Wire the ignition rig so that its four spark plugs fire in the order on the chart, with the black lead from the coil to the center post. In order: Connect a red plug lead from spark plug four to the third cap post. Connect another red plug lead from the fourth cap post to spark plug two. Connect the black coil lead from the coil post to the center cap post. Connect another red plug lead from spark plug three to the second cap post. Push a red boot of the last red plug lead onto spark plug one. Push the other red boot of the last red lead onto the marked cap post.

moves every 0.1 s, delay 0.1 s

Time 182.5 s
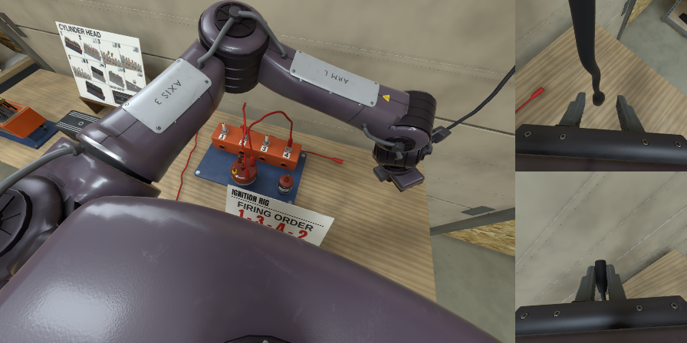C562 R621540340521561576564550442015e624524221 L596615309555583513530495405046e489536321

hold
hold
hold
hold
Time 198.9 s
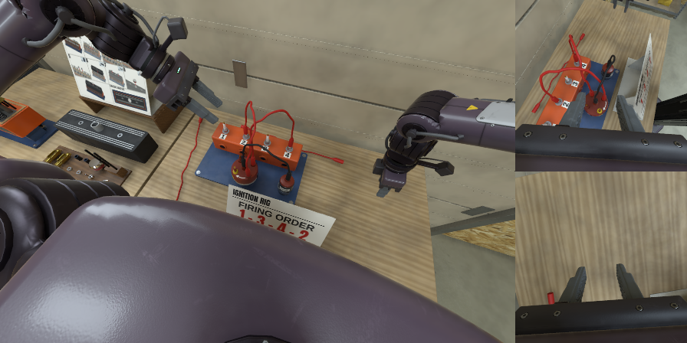C562 R598632309523597490459500409043e610524261 L475579336564577495492500400046e380547287

hold
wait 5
R500500498
R500501498
hold
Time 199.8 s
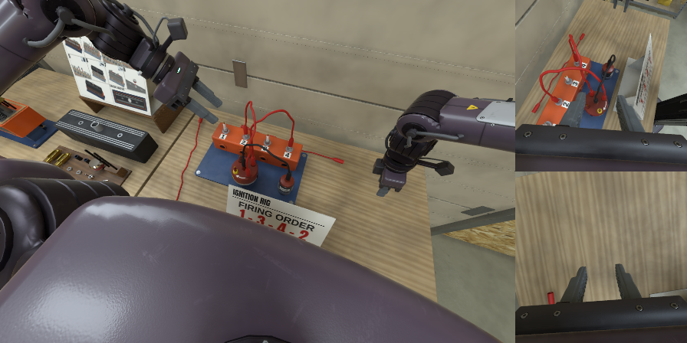C562 R598632309523597490459500409041e610524261 L475580336564577495492500400046e380547287

hold
hold
B503502500
B510508500
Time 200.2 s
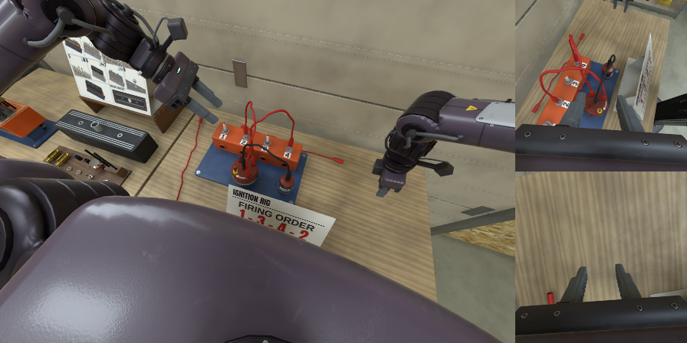C562 R598633309523597490459500409041e610525261 L475580336564577495492500400046e380547287

B521515500
B531522500
B538528500
B541531500
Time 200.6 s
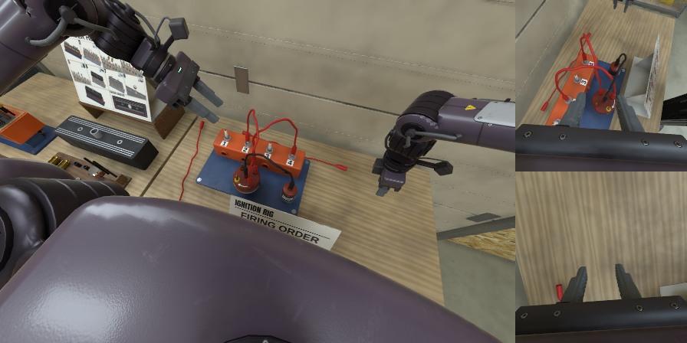C562 R598633310523597490459500409041e610525261 L475579337564577495492500400046e380547287

B541530500
B537527500
B530522500
B521515500
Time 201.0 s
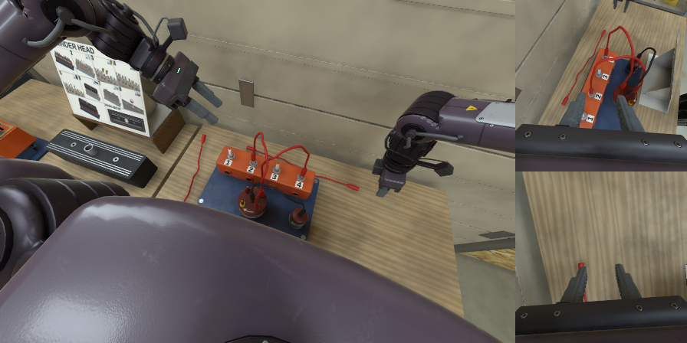C562 R598633308523597489459500409041e611524257 L475580335564576495492500400046e381547283

B510507500
hold
hold
hold
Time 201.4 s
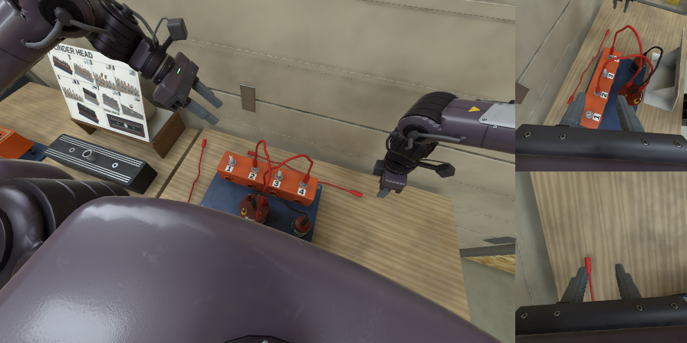C562 R598633307523597490459500409041e611524259 L475579335564577495492500400046e379547286

hold
hold
hold
hold
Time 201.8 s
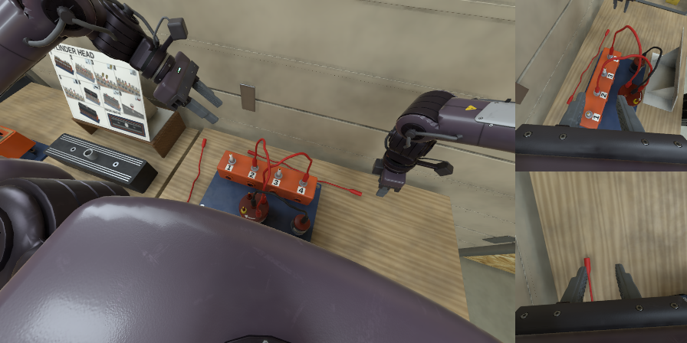C562 R598633309523597489459500409041e610525261 L475580336564577495492500400046e380547287

hold
R501503499500500498500
R501509502498500496500
R502517505497500494500 L500500500
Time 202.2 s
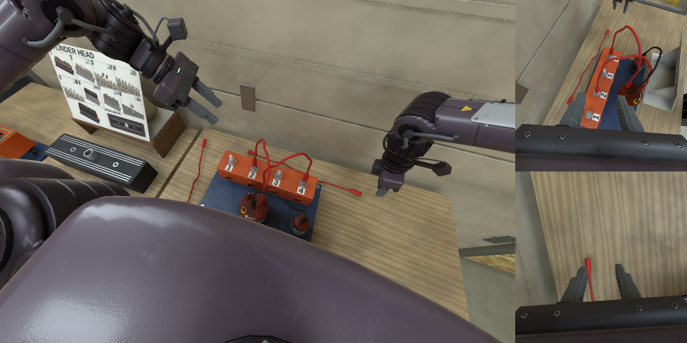C562 R598634309525596489459500409041e610525262 L475579336564577495492500400046e379547288

R502522508496500491500
R503525509495500489500
R503526509495500489500
R503526508495500489500
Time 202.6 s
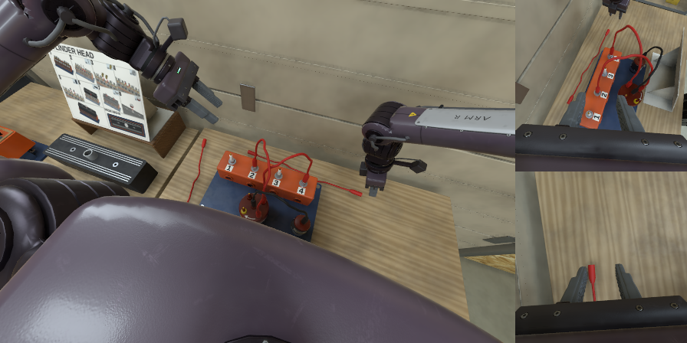C562 R599644313538591482459499409041e601532273 L475580336564577495492500400046e380547287

R503526508495500488503
R503525509496500489500
R503523509496499490500
R502516506497499492500
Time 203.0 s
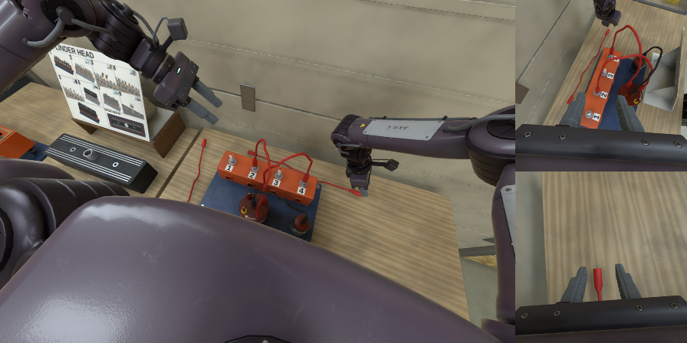C562 R600656317553581475458499409041e586546285 L475580336564577495492500400046e380547287

R501510503499500495503
R501504500500500498495
hold
hold
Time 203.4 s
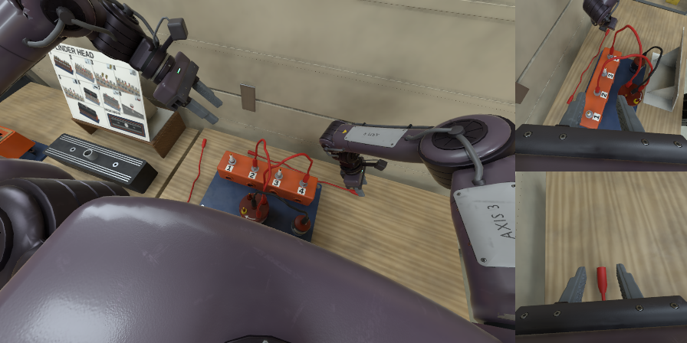C562 R601660319558577474459500409044e577554288 L475580336564577495492500400046e380547287

R501499499500500500505
hold
hold
R500500498
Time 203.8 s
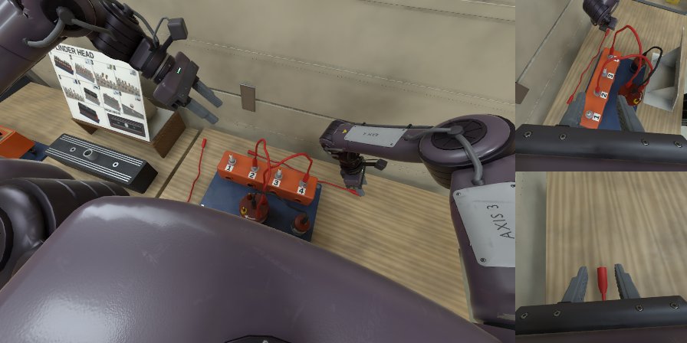C562 R601660319558577474459500409039e577554288 L475580336564577495492500400046e380547287

hold
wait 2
R501501498
R501504498500500500503
R501508498
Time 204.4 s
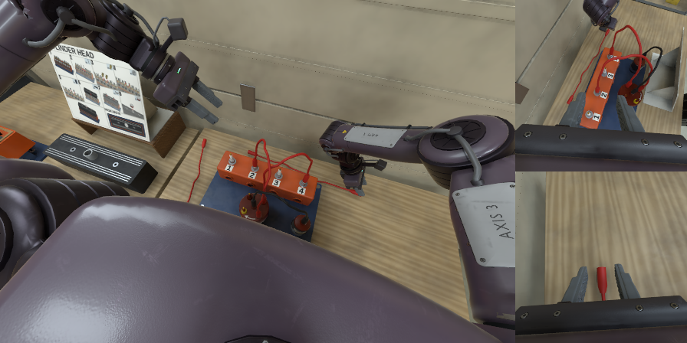C562 R601660319558577474459500409039e577555288 L475580336564577495492500400046e380547287

R500511499500500500496
R501513499
R501513499500500500494
R501513499501500500505
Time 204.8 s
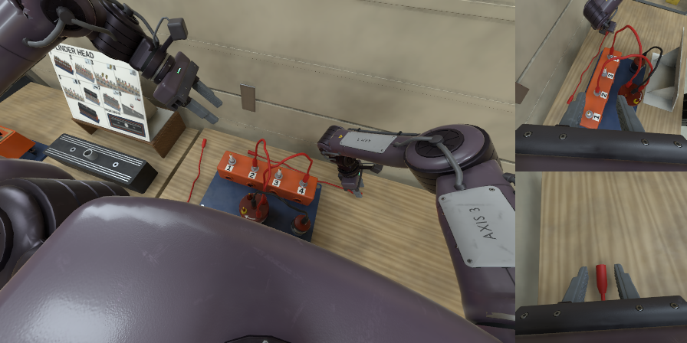C562 R601666319558577473459499409033e575559288 L475580336564577495492500400046e380547287

R500512498
R500509498
R500505498
hold
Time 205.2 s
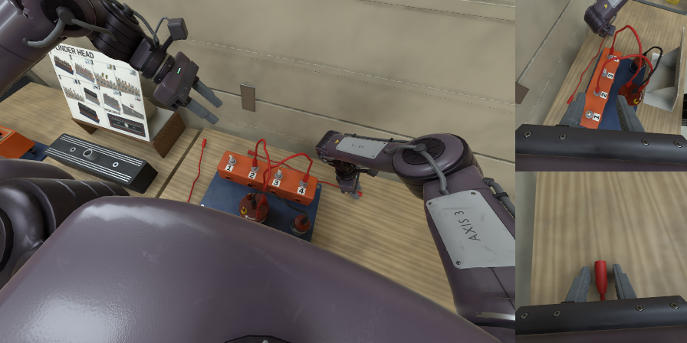C562 R601671319558577474459500409033e573564287 L475580336564577495492500400046e380547287

R501500499
R501500499500500500466
hold
hold
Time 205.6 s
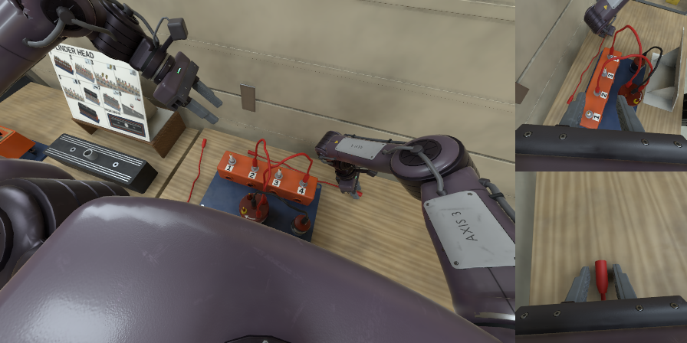C562 R601671319558577474459500409033e573565287 L475580336564577495492500400046e380547287

hold
hold
hold
hold
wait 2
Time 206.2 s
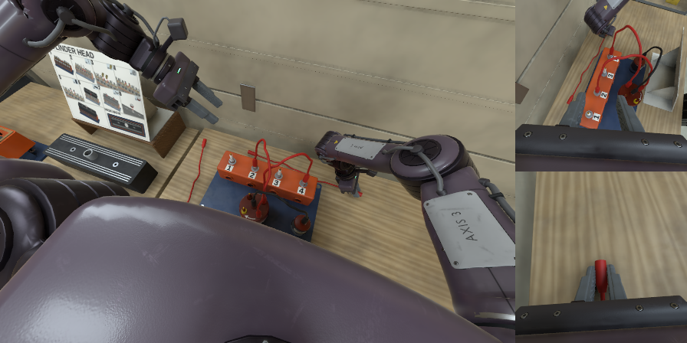C562 R601671319558577474459500409016e572565287 L475580336564577495492500400046e380547287

hold
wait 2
R502495498
R502490498
R504484498
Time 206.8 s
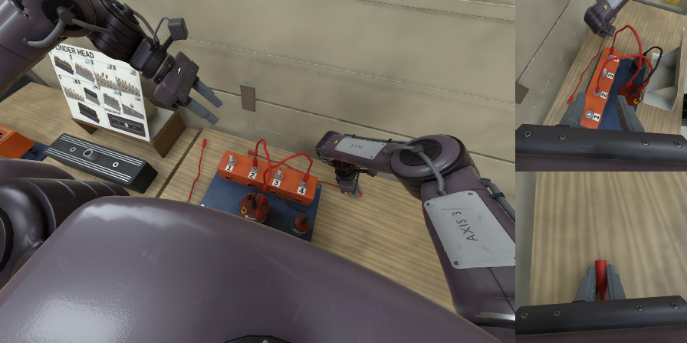C562 R601670319558577474459500409015e573564287 L475580336564577495492500400046e380547287

R505479498
R505476498e506480502
R506476497
R508475497
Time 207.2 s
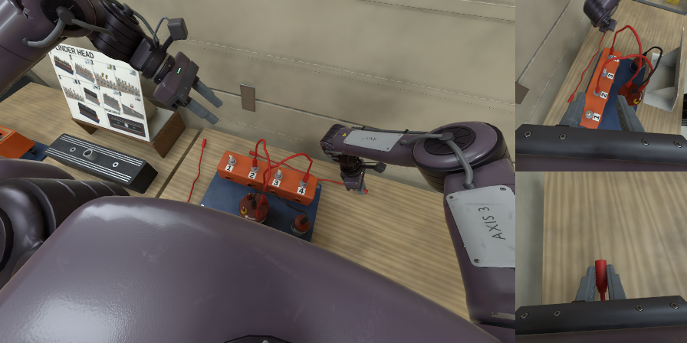C562 R603662319558577474459500409015e577556287 L475580336564577495492500400046e380547287

R511475496501499499500
R516473495503498498500
R519470495504497497500
R522468495505496496500
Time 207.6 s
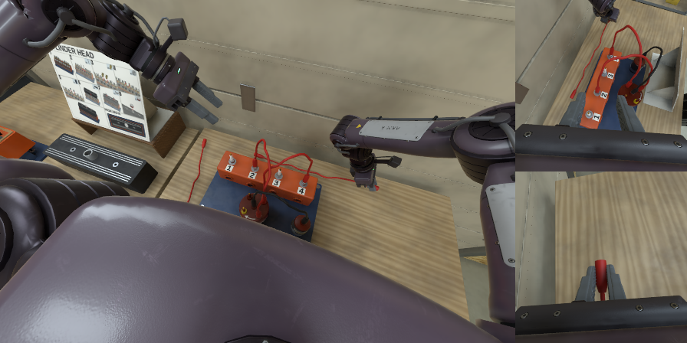C562 R608651318560577477461503408015e584546285 L475580336564577495492500400046e380547287

R525467494506495496500
R528466493507495495500e519468482
R529465493508495495500
R530465493509494494500
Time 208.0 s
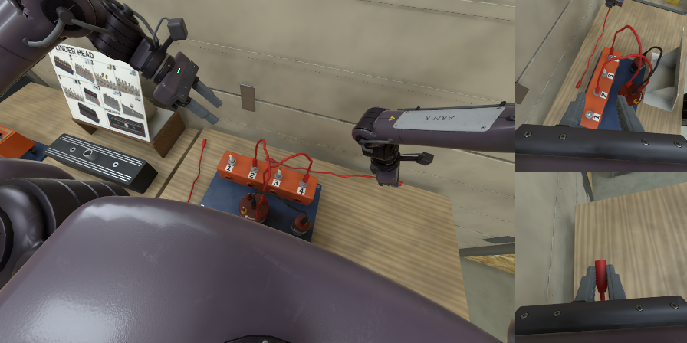C562 R618636316566574488468514406015e594531279 L475579336564577495492500400046e380547287

R531465492509494494500
R531466491508494494500
R530466492508494494500e524484467
R530468492509494494500e528491462
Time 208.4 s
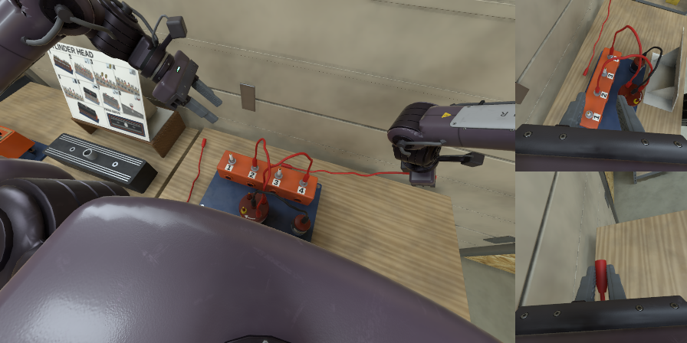C562 R631620313573569504478529407015e603518266 L475579336564577495492500400046e380547287

R529471492509494494500e526495461
R526474493507495495500e522499462
R522476494506495495500e519502464
R518479495506496496500
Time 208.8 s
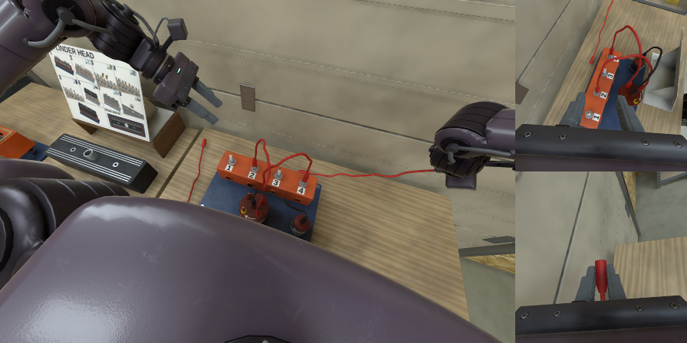C562 R644608311577561519489541410015e614516248 L475580336564577495492500400046e379547287

R515483496505497497500e513505472
R510488497504498498500
R507493497502498498500e507507486
R503497498501499499500
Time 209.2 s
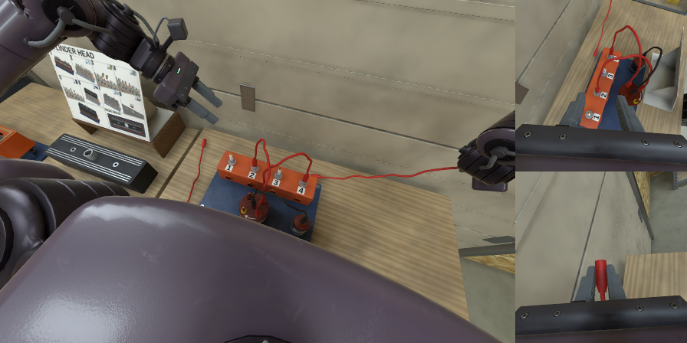C562 R650601310579556527496549413015e620517236 L475580336564577495492500400046e379547288

hold
R500499499
hold
hold
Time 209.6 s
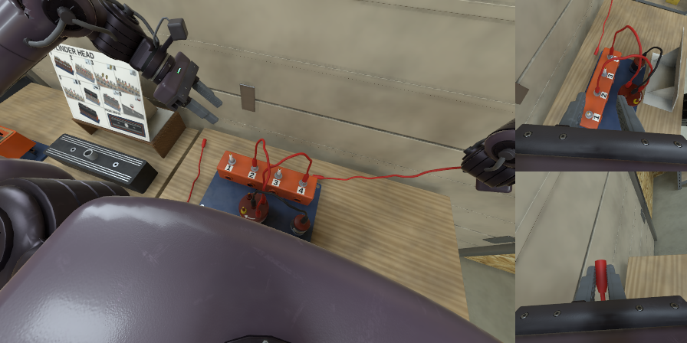C562 R651600309579555528497549413015e621519233 L475580336564577495492500400046e379547287

hold
hold
R499496499 L502499498
R499493500501499499500e502505496 L503499497
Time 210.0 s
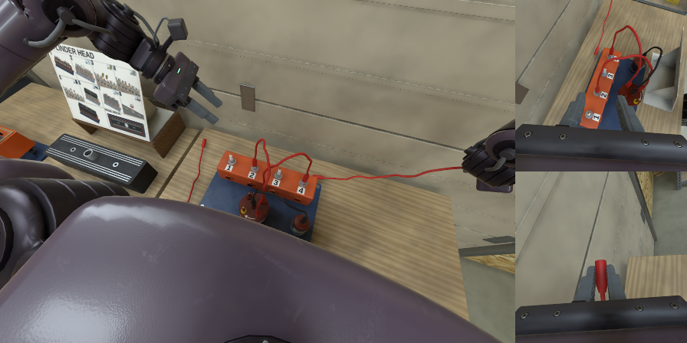C562 R651600309579555528497549413015e621519233 L475580336564577495492500400046e379547287

R499488501501498498500e505509492 L505498496
R499484501501498497500e506509491 L508497495
R499481501501497497500 L511496494
R499480501502497497500e502502491 L513497493
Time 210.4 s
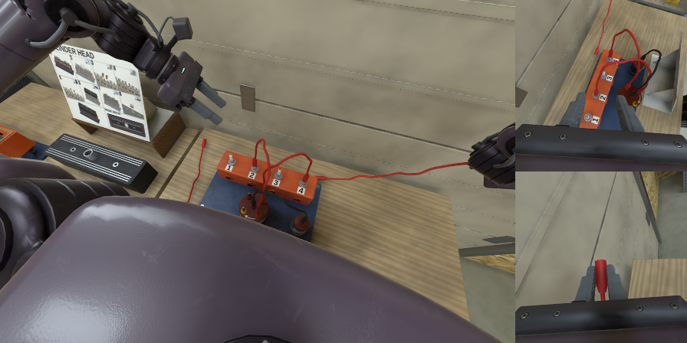C562 R651594310580552531501550414015e623522230 L478579335564577495492500400046e380546288

R498478502502497497500 L515496492
R498479502501497497500 L517495491
R498480502501497497500 L518495491
R497483501501497498500 L519496491
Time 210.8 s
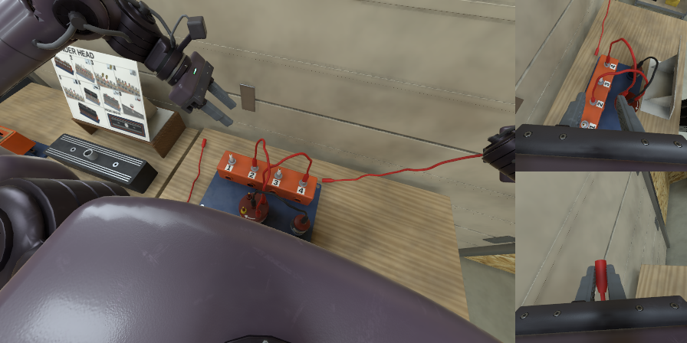C562 R650585312580547536508552415015e624521225 L485577332564577495492500400046e381545292

R497487501502497499500 L520496491
R497489501501498499500 L520495489
R497489501501498499500 L521495489
R496490501501498499500 L521495489
